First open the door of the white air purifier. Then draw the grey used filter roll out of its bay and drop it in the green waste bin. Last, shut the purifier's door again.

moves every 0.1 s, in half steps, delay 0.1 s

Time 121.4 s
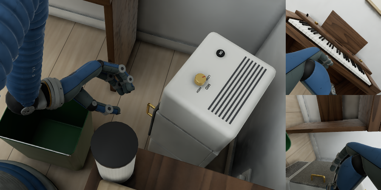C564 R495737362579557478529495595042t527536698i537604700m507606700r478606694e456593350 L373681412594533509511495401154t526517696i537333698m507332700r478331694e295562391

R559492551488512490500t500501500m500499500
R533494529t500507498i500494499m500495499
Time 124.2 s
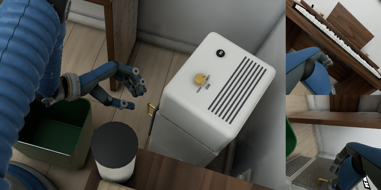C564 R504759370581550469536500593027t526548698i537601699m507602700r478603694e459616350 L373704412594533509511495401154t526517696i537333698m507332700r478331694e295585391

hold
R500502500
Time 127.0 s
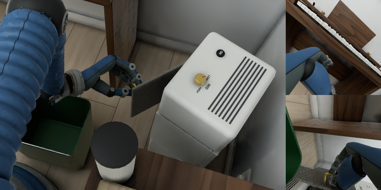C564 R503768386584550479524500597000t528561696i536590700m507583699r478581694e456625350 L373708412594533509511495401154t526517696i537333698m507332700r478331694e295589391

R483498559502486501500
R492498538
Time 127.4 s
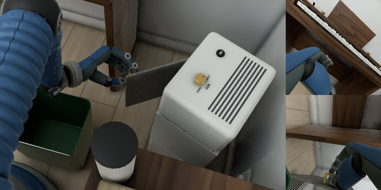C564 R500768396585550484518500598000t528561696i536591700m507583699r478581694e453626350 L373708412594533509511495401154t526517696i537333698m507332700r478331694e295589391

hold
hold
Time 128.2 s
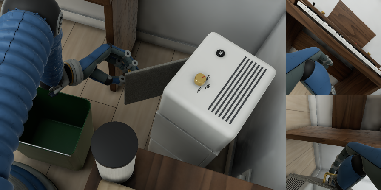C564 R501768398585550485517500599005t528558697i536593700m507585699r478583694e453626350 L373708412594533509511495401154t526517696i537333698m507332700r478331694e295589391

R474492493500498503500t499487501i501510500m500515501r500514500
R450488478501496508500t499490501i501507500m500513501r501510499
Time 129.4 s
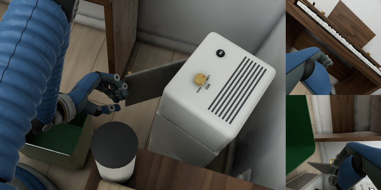C564 R492762365577564498504499600011t527558696i537595699m507596699r478599694e463614350 L373708412594533509511495401154t526517696i537333698m507332700r478331694e295589391

R618482506497498500500
R594484538
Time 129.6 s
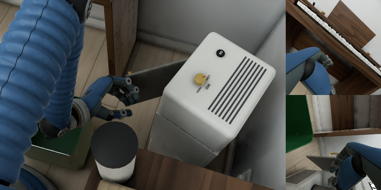C564 R503761362577564498503499600017t526554697i537597699m507597699r478599694e469612349 L373708412594533509511495401154t526517696i537333698m507332700r478331694e295589391

R559484564500498500500
R535486580e514480496
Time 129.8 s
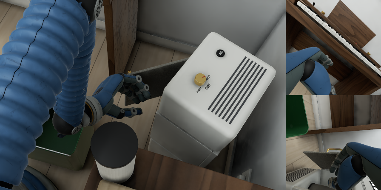C564 R510760366577564498502500600019t526552697i537597699m507597699r478599694e474609348 L373708412594533509511495401154t526517696i537333698m507332700r478331694e295589391

R521488586
R518488592
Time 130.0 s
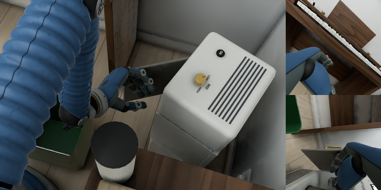C564 R513759372577564498502500600019t526552697i537597699m507597699r478599694e475607347 L373708412594533509511495401154t526517696i537333698m507332700r478331694e295589391

R523490593
R529492596
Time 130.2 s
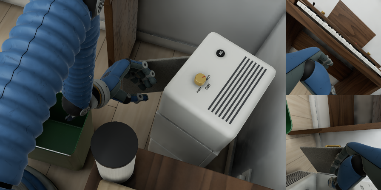C564 R515759379577564498503501600019t526552697i537597699m507597699r478599694e475605347 L373708412594533509511495401154t526517696i537333698m507332700r478331694e295589391

R533494597
R537494595
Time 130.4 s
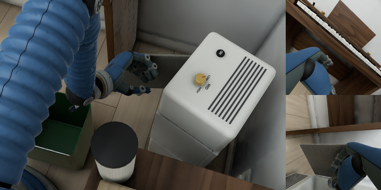C564 R517758387577564497503501600019t526552697i537597699m507597699r478599694e474605347 L373708412594533509511495401154t526517696i537333698m507332700r478331694e295589391

R541496588e514514496
R543496579e517520496
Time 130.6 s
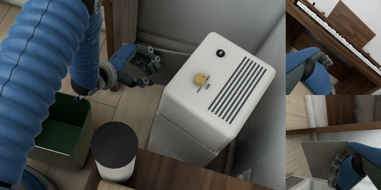C564 R520758395577564497503501600019t526552697i537597699m507597699r478599694e474605347 L373708412594533509511495401154t526517696i537333698m507332700r478331694e295589391

R545498567503500503500e520524496
R546500560504502501500e518528494 Le504504501
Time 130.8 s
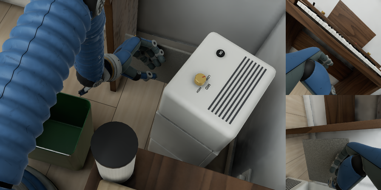C564 R523758401577564497503501600019t526552697i537597699m507598699r478599694e475605347 L373708412594533509511495401154t526517696i537333698m507332700r478331694e295589391

R544500553
R540502542503504500500
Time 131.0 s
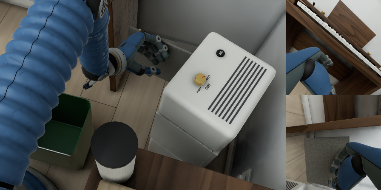C564 R527759406577564496504501600019t526552697i537597699m507598699r478599694e476607347 L373708412594533509511495401154t526517696i537333698m507332700r478331694e295589391

R525510514501508498500
R507520482500514494500t500495500i500505500m500505500r500505500
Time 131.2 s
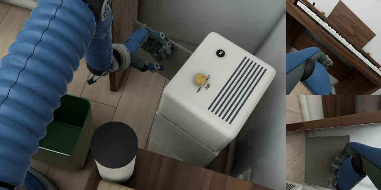C564 R530759410577564495506501600019t526552697i537597699m507598699r478599694e477608347 L373708412594533509511495401154t526517696i537333698m507332700r478331694e295589391

R493536452499524489500t500487500i500513500m500513500r500513500
R491546437499532483500t500479500i500521500m500521500r500513500
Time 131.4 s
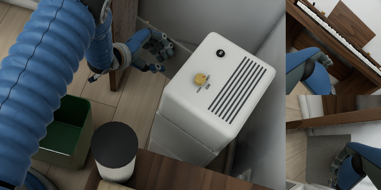C564 R531761408577563491510502599024t526550698i537600699m507600699r478601694e477610347 L373708412594533509511495401154t526517696i537333698m507332700r478331694e295589391

R494552437497540482500t500474500i500523500m500522500r500519500
R497554439496542480500t500473500i500527500m500524500r500525500
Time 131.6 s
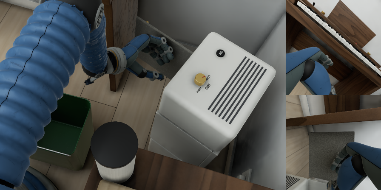C564 R530764403579560484519501598051t526537698i537613699m507614699r478611694e474615347 L373708412594533509511495401154t526517696i537333698m507332700r478331694e295588391

R500550445496544480500t500473500i500527500m500526500r500522501
R500548448494542482500t500479500i500521500m500522500r500525500
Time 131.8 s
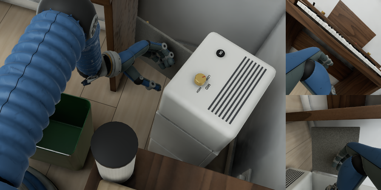C564 R531768398579555473531501595083t526520698i537630700m507628699r478627694e471623347 L373708412594533509511495401154t526517696i537333698m507332700r478331694e295588391

R502542454495536485500
R501534462496526489500
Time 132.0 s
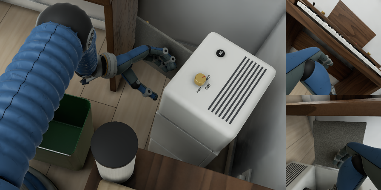C564 R531772394577551463543501590112t526506698i537644700m507644699r478641694e468631346 L373708412594533509511495401154t526517696i537333698m507332700r478331694e295588391

R501520474498516493500
hold
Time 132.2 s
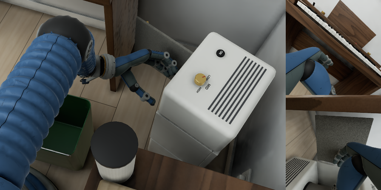C564 R531775391576548456550501587117t526503698i537646700m507646699r478647694e467639345 L373708412594533509511495401154t526517696i537333698m507332700r478331694e295588391

hold
hold
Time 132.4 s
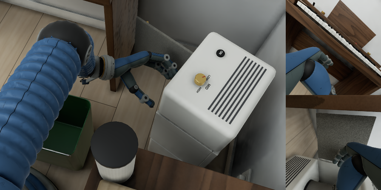C564 R531776390575547454552500585117t526503698i537646700m507646699r478647694e466642344 L373708412594533509511495401154t526517696i537333698m507332700r478331694e295588391

hold
R519500487500502497500
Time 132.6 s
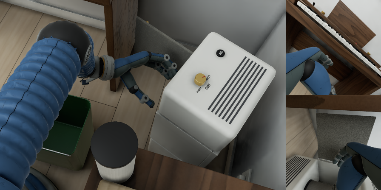C564 R531776390575547454552500586117t526503698i537646700m507646699r478647694e466642344 L373708412594533509511495401154t526517696i537333698m507332700r478331694e295589391

R540504471497504495500
R571512451493508489500
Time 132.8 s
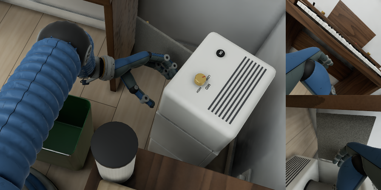C564 R532776389576547454552500585117t526503698i537646700m507646699r478647694e466642344 L373708412594533509511495401154t526517696i537333698m507332700r478331694e295589391

R593516438492510488500
R598516431492508488500
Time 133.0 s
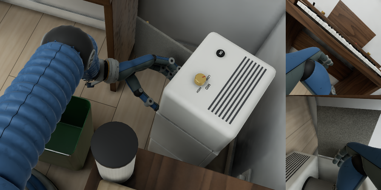C564 R537777385576544451554500584117t526503698i537646700m507646699r478647694e468644343 L373708412594533509511495401154t526517696i537333698m507332700r478331694e295589391

R596512434493502486500
R582508441493496489500
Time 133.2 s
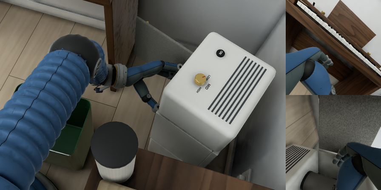C564 R545778379576540448557501582117t526503698i537646700m507646699r478647694e471648340 L373708412594533509511495401154t526517696i537333698m507332700r478331694e295589391

R572504443495490490500
R565502445497486492500
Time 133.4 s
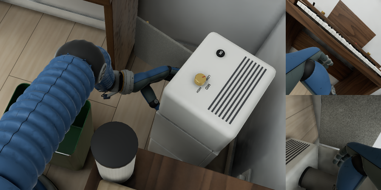C564 R552779375577536448556500583117t526503698i537646700m507646699r478647694e474651339 L373708412594533509511495401154t526517696i537333698m507332700r478331694e295589391

R561500447498484493500t500506500i500495500m500496500r500496500
R557500452497484495500t500514500i500487500m500488500r500488500
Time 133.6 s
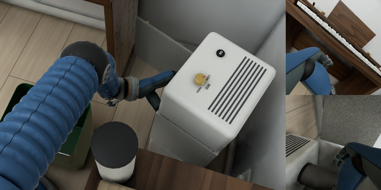C564 R558779371580534451552500585117t526503698i537646700m507646699r478647694e476651338 L373708412594533509511495401154t526517696i537333698m507332700r478331694e295589391

R548500459497486495500m500488500
R533498470497490497500t500512500i500488500m500488500r500488500
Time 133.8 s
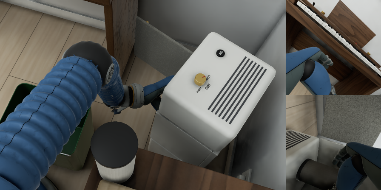C564 R562779367583532455548500588100t526512698i537637700m507639699r478639694e478650337 L373708412594533509511495401154t526517696i537333698m507332700r478331694e295589391

Rt500497500i500489500m500488500r500488500
Rt500501500i500499500m500501500r500495500
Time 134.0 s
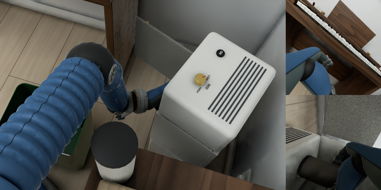C564 R565779365585531457545500589088t526517698i537631700m507632699r478633694e479650337 L373708412594533509511495401154t526517696i537333698m507332700r478331694e295589391

Rt501510500i500497500m500502500
Rt502524498i500493499m500501499
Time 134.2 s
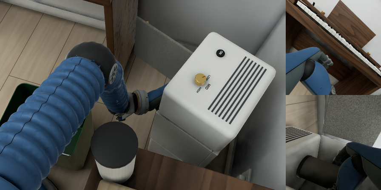C564 R566779365585531458544500590089t526515698i537629700m507630699r478628694e480650337 L373708412594533509511495401154t526517696i537333698m507332700r478331694e295589391

Rt502532497i500484499m500491499r500497500
Rt502527497i500481498
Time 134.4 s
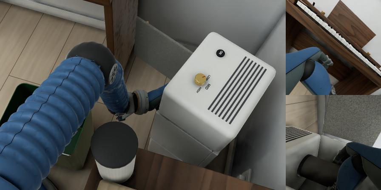C564 R566779365585531457545500589083t527521698i537631700m507631699r478630694e480650337 L373708412594533509511495401154t526517696i537333698m507332700r478331694e295589391

Rt501527497i500478498m500490499r500495499
Rr500495499
Rt501528496
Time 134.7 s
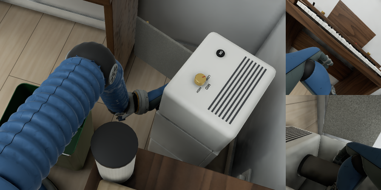C564 R566779365585531457545500589082t527521698i537630700m507629699r478628694e480650337 L373708412594533509511495401154t526517696i537333698m507332700r478331694e295589391

R498496499t501529496
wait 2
R488488505
R476478516498502499500
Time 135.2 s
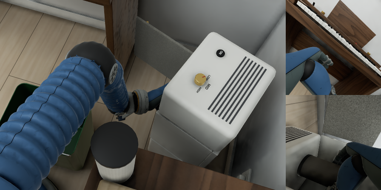C564 R566779365585531457545500589082t527521698i537629700m507628699r478627693e480650337 L373708412594533509511495401154t526517696i537333698m507332700r478331694e295589391

R451474539500510500500
R431472562501518498500
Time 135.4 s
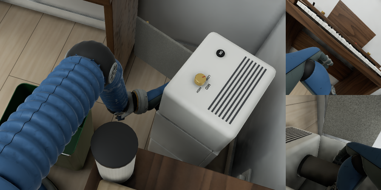C564 R564778365585531457545500589082t527521698i537629700m507628699r478627693e479649338 L373708412594533509511495401154t526517696i537333698m507332700r478331694e295589391

R408472579501524498500
R395470586500524500500
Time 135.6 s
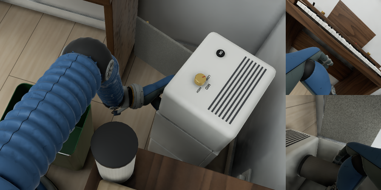C564 R560777369583531454548500588082t527521698i537629700m507628699r478627693e477648339 L373708412594533509511495401154t526517696i537333698m507332700r478331694e295589391

R386462581
R382456570500504500500
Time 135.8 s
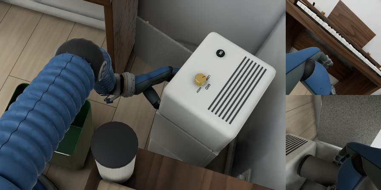C564 R551774376580531448555500584082t527521698i537629700m507628699r478627693e472651339 L373708412594533509511495401154t526517696i537333698m507332700r478331694e295589391

R378444556502494501500
R377436542503490503500
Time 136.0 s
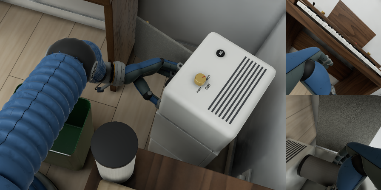C564 R542772382577531445558500582082t527521698i537629700m507628699r478627693e468651340 L373708412594533509511495401154t526517696i537333698m507332700r478331694e295589391

R375428520505490507500
R378422501505492510500
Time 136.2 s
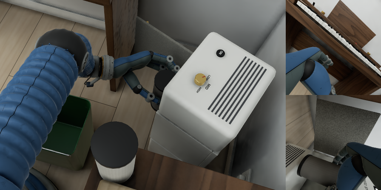C564 R532767386579532448555500583082t527521698i537629700m507628699r478627693e463645343 L373708412594533509511495401154t526517696i537333698m507332700r478331694e295589391

R381418479507494514500
R384416466507496514500
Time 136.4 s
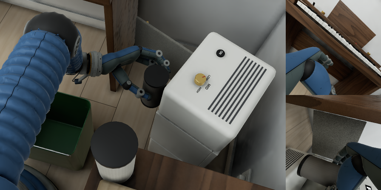C564 R522762387580535451552500585082t527521698i537629700m507628699r478627693e460636347 L373708412594533509511495401154t526517696i537333698m507332700r478331694e295589391

R385418456507500516500e466386521
R383422455505502515500
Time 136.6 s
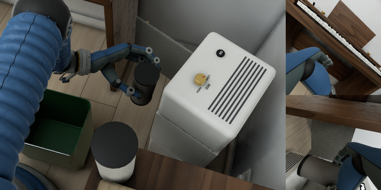C564 R513756385580540455549499587082t527521698i537629700m507628699r478627693e457624350 L373708412594533509511495401154t526517696i537333698m507332700r478331694e295589391

R379428454505502515500t499529496m500493499
R377434453504502514500e485432503
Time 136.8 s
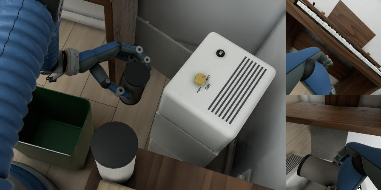C564 R503750382579545458548499588082t527521698i537629700m507628699r478627693e454614351 L373708412594533509511495401154t526517696i537333698m507332700r478331694e295589391

R374444453504502514500e497452500
R372452453504502511500e493466499
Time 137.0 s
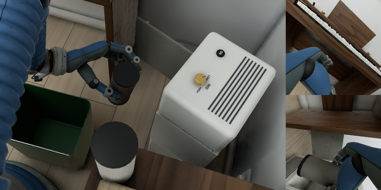C564 R493745379577549459547499588082t526521698i537629700m507628699r478627693e452606351 L373708412594533509511495401154t526517696i537333698m507332700r478331694e295589391

R369462453504502511500e496482499
R366468454504502511500e492502501
